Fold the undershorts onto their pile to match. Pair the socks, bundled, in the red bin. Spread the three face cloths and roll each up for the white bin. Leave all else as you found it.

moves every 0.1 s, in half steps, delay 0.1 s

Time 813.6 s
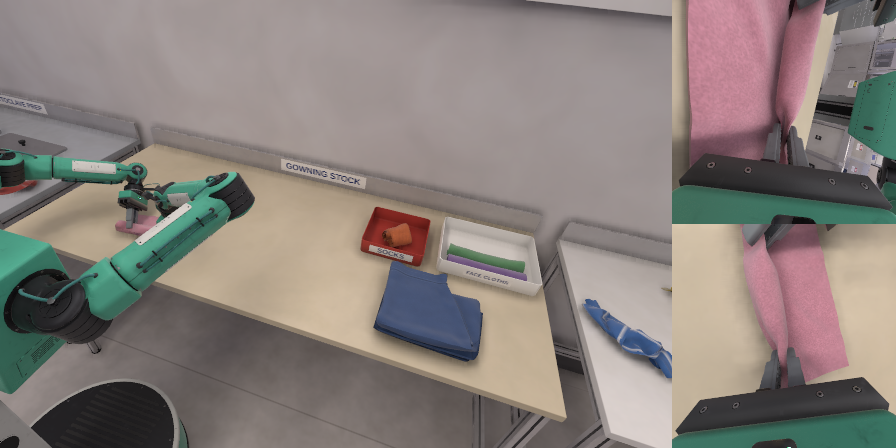C538 R372718502477595523520482596009e448625434 L331719506510559420488421440010e252655500

L496482482500500500530
L495480483
L497486490500500500518
L498486493
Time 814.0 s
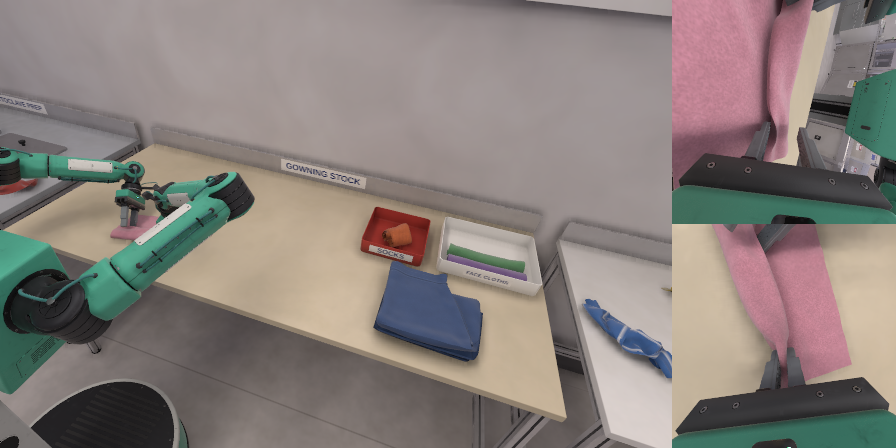C538 R371718501477595523520482596009e448625434 L331716503510559420488421440050e250654500

L499492497500500500504
L502494507507500498500
L503496516514500497503
L504496523518500496500
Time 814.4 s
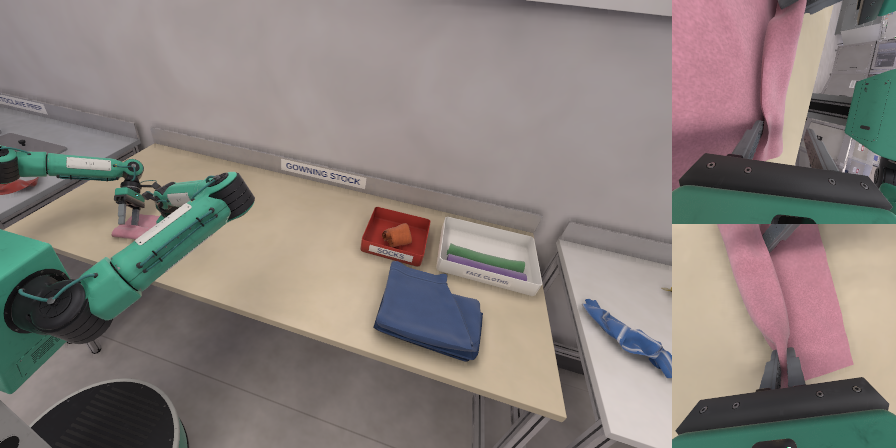C538 R372718502477595523520482596009e448625434 L331714504510562422487423438064e249652500

R498498499496500499500 L504498523520500497500
R500498500480500503500 L506492519529500496500
R501498503461500507500 L503488516537500492500e481460495
R500498504452498510500 L501482513542500490500e471454491
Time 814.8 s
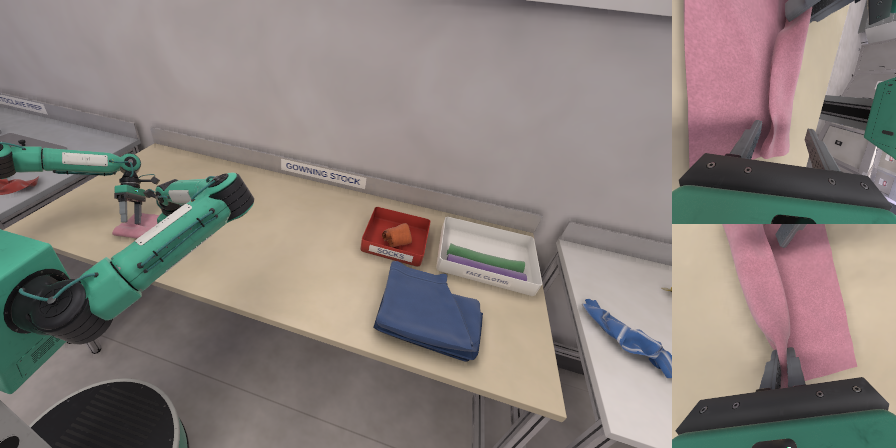C538 R372718502476596513520492598009e447626435 L332713509512575434485436425064e248648500

R500496506452498510500 L500482511544500491500e466454487
R500496506456500509500 L504484508544500491500
R500494504461500507500 L504486508547498490497
R501496503463500508500 L502490505547498490500
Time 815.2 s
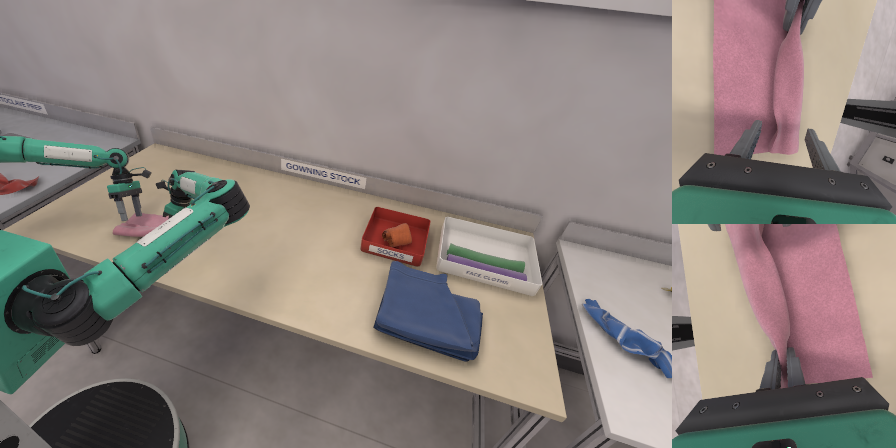C538 R372717504469593480519527594009e443636442 L333710512518590461481465408063e241638497

R499496502465500508500e462534533 L502492505545500489500
R501498503466500506500 L502494505547500490500
R501498503466500506500 L501494503545498489500
R501500503463500508500 L500496494533498493500
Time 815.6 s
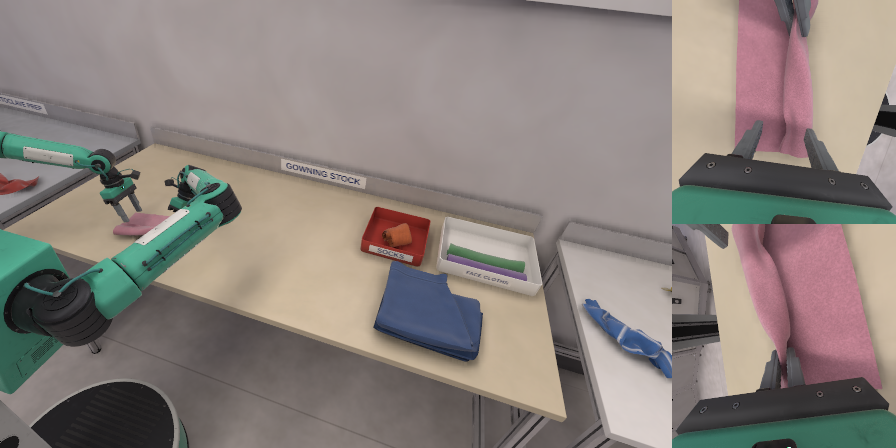C538 R372717504464583457517551584009e436642448 L333709513526596494480499402061e233630493

R500500504459500508500 L498500482518500496500e495480492
R502504505457498507500 L497504473512500496500
R502506505461498507500 L495506468511500498500
R500504500475500505500 L496504477
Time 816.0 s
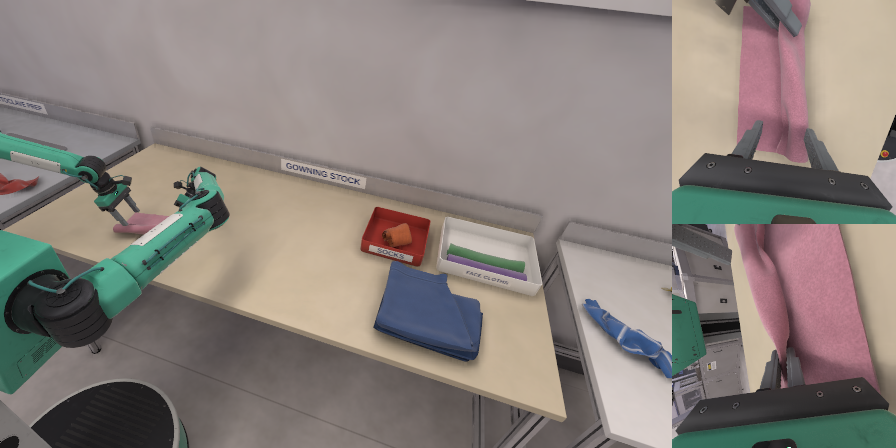C538 R372717506460564435513575565009e424653456 L333710510529595508481514403061e230625491

L498500489
R501498496 L500498496500500500500
hold
L501502498500500500508
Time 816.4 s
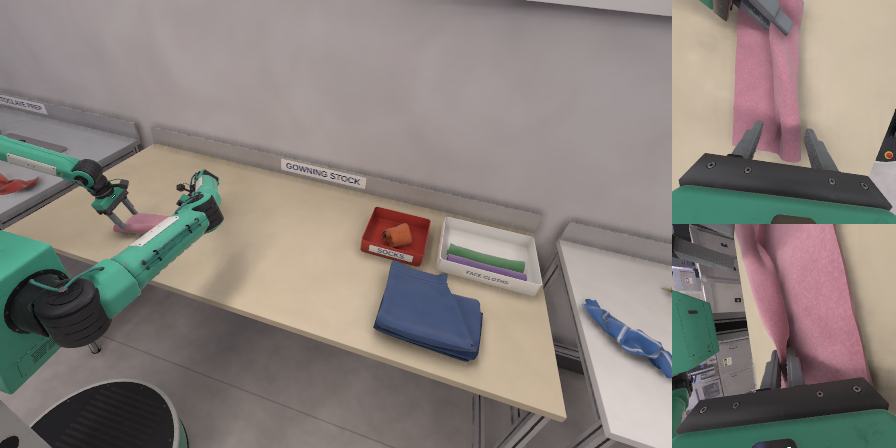C538 R372718506458558430512579560009e419659458 L332710508529595510481516403061e229625490

L500516496
R501498498 L499532491
L500538494498500499500
L501536496498500499497
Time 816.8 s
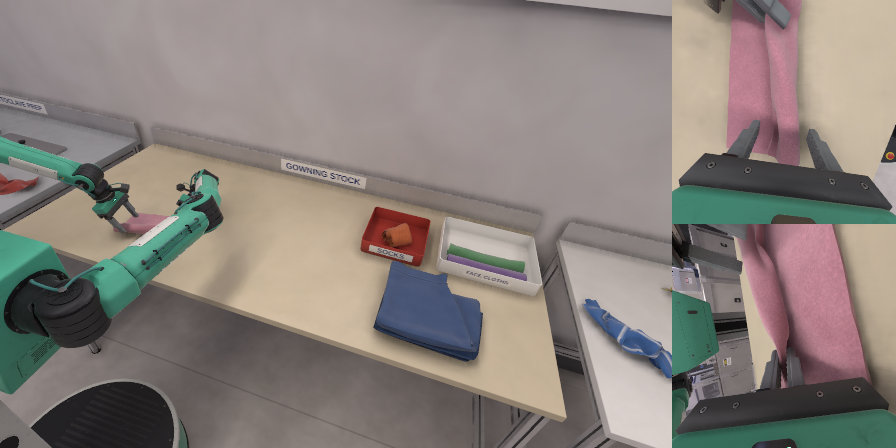C538 R372718506459559430512579560009e419658458 L332715507529595510481516403069e230626491

L501530498
L500524496500500500488
L501514498
L500504500500500500492
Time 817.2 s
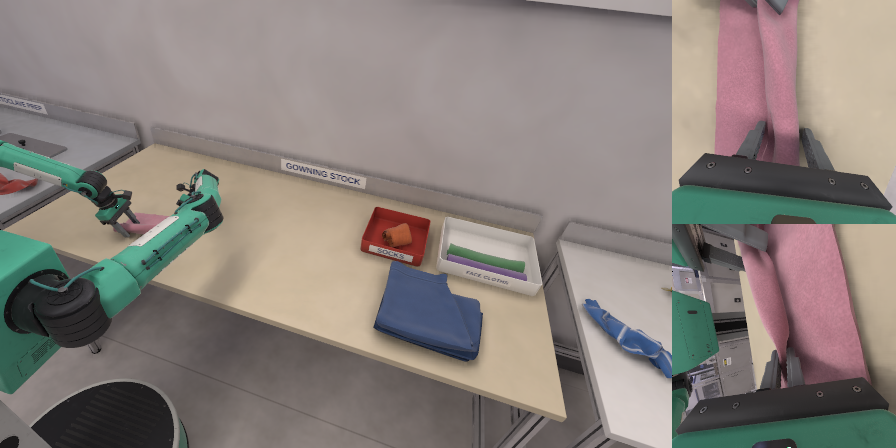C538 R372718506459559430512579560009e419658458 L332721507530595509481515403054e231630493

L501498503
L501496503500500500493
L503494503
L502494505502500501493
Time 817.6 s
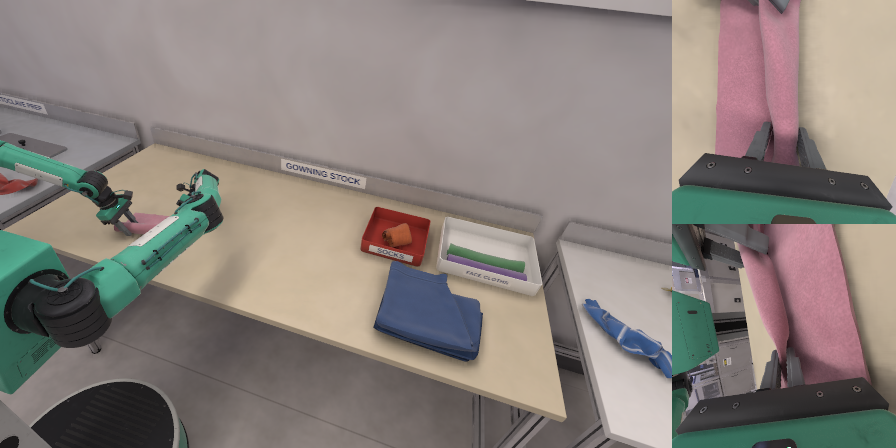C538 R372718506459559430512579560009e419658458 L332721507530595509481515403039e231631493

L502494505
L502494507500500500490e508494501
L502494507500500500500e504496501
L503492510502500501490
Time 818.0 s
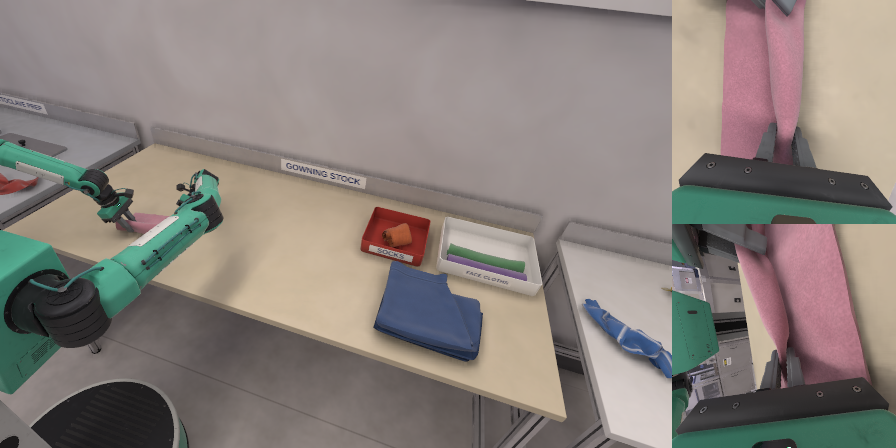C538 R372718506459559430512579560009e419659458 L332720509529595509481515403022e232630493

L503494510504500500500
L503494510504500500494
L502494507
L502494505503500499500
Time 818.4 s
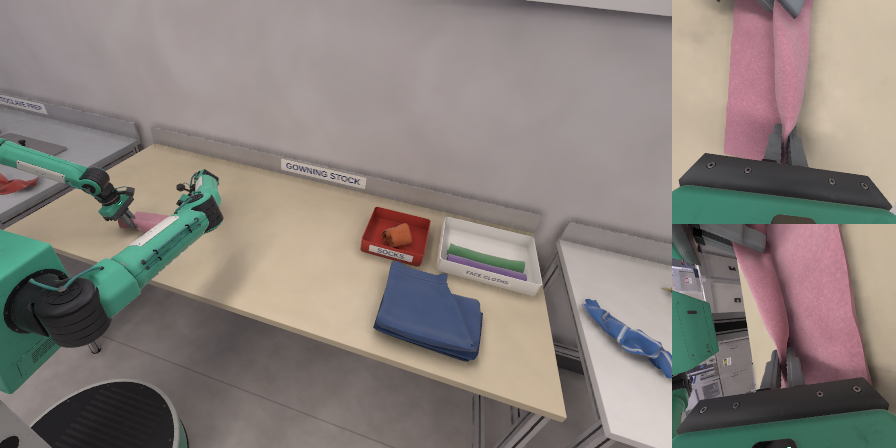C538 R372718506459559430512579560009e419658458 L333719512529595511481517403008e232630493

hold
hold
hold
R500490489500500500513
R498482482500500500531
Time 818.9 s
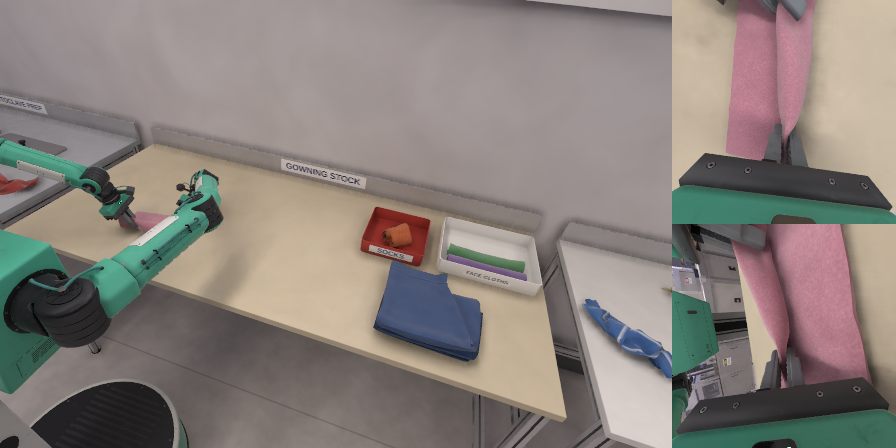C538 R372718506459559430512579560009e419658458 L333719512530595512481518404008e232629493

R497478484 L501498498
R500484489500500500520
R500488494
R501492496501500498503
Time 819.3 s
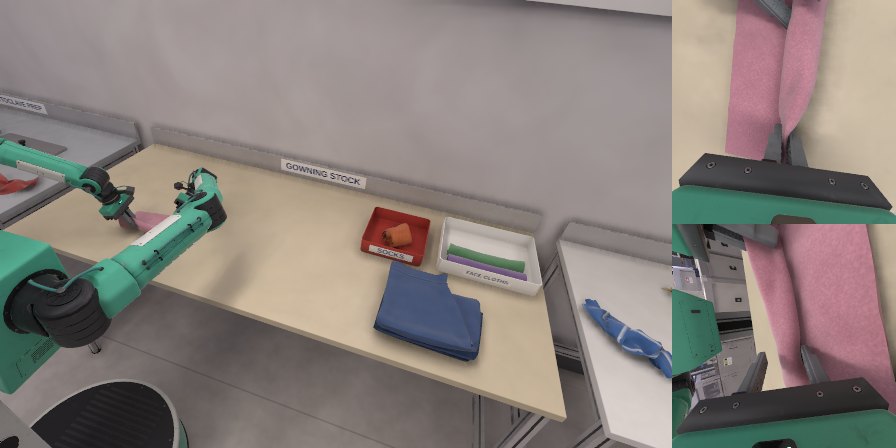C538 R372714504459559430512579560057e422655456 L333719512530595512481518404008e232630493

R502494505507500498500
R505496517516500497503
R504496523518500496500
R504496523520500497500 L501498498497500501500
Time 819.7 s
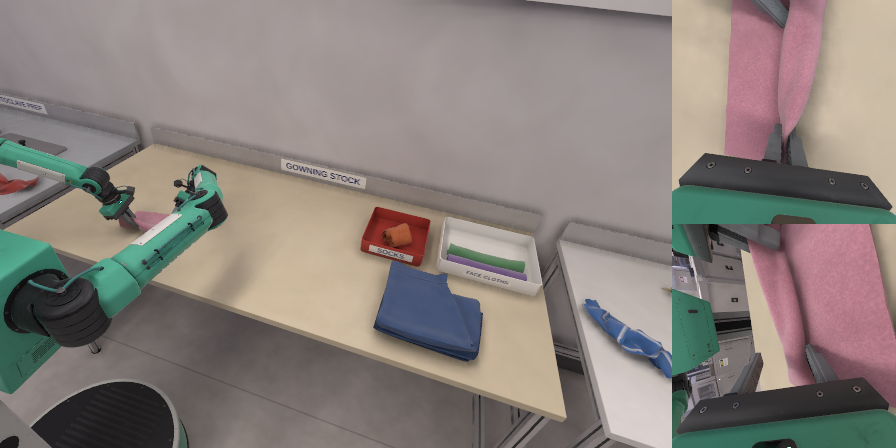C538 R372713506459563433513576564063e423653456 L333719512530595512481518404008e232630493

R504494518527500495500e512470492 L500498500481500506500
R505488515537500492500e528450483 L500496500460500509500
R504482512544500491500 L501494503450500509500
R503480510544500491500 L500494504450500509500
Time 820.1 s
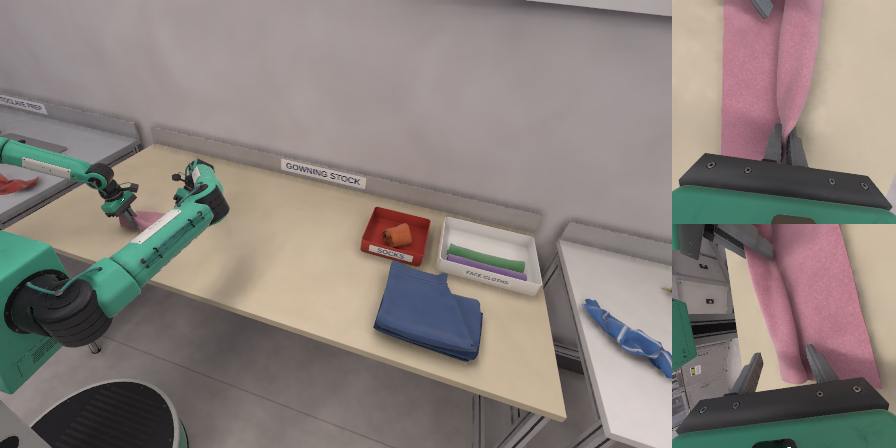C538 R373712510462576447515561578063e426646454 L333719513526596498481503402008e234632494

R502482507543502493500 L501494503456500509500
R502488507546502491497 L504496501461502507500
R502490505548500492500 L502496501464502506500
R502492505546500491500 L499496502466500506500
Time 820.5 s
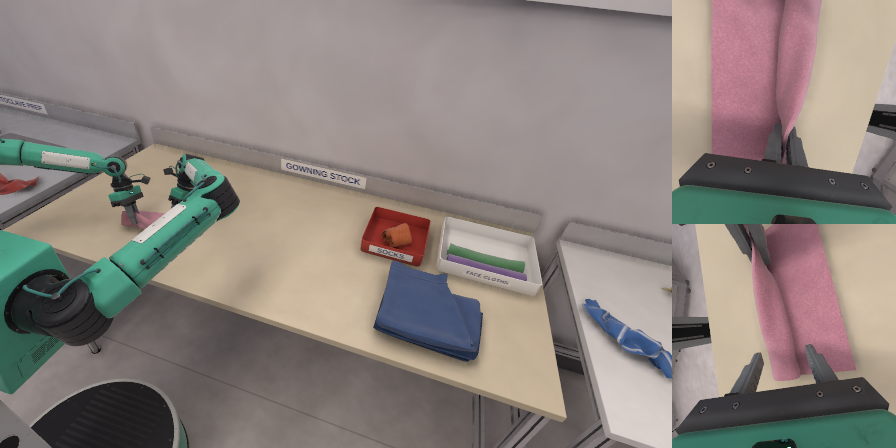C538 R374709513468592476519531593060e436635447 L333718514521592467481470406008e240640497

R502492505546500491500e526460469 L501496503465500508500
R499494502544500491500 L501498503463500508500
R499496491533500493500 L501498503461500507500
R495500479518500496503 L500500504460500509500
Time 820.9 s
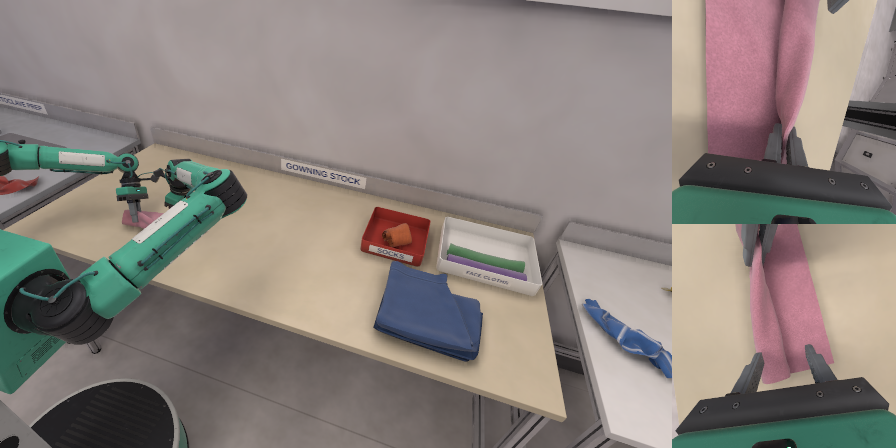C538 R374708514475596508520497598060e442626439 L334718515516581443483446418008e248647499

R493504467513500499500 L500504504459500508500
R492506463511500498500 L500506504460500509500
R495502473 L500504500475500505500
R498498489502500501500
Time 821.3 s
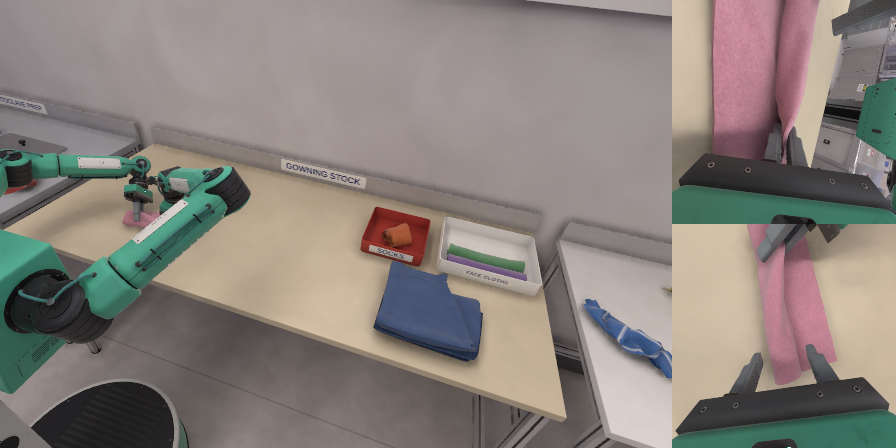C538 R373709508477595520519485597063e445621435 L334719516512562422488423437008e259657501

hold
hold
hold
hold
